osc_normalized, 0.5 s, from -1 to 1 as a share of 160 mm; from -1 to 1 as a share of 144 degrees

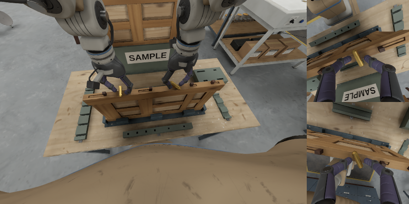R 345 -131 289, -1 0 -100, 18 -98 0, 29, tips 0 -23 146, 0 23 146. L 345 87 288, 0 0 -100, 34 94 0, 31, tips 0 24 146, 0 -24 147. Base. Camera 102 -9 611, 48 -7 -88, -13 -99 0

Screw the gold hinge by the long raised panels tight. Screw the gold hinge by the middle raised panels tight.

[0.003, -0.001, -0.013, -0.002, 0.000, -0.428, 0.63, 0.000, -0.014, 0.008, 0.000, 0.025, 0.009, -0.002, -0.001, -0.013, 0.001, 0.000, -0.427, 0.59, 0.000, 0.005, 0.004, 0.000, -0.005, 0.007, 0.000, 0.000, 0.000]
